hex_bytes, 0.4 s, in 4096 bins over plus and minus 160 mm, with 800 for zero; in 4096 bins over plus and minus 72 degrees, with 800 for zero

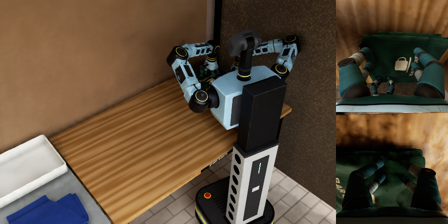R 393 1302 1879, -3 100 5, 62 6 -78, 31, tips 19 -24 130, 19 24 131, -19 24 130, -19 -24 131. L 207 1198 1773, -4 100 5, -63 -7 78, 90, tips 19 53 131, 19 -53 131, -19 -53 131, -19 54 131. Base. Camera 1364, -3 64 77, 100 4 0

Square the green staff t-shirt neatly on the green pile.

800800800800800800DFF80785A7EC8007927E48007887E980086E7EB80180A807800800800323800800800800800800800800800800800800800800800
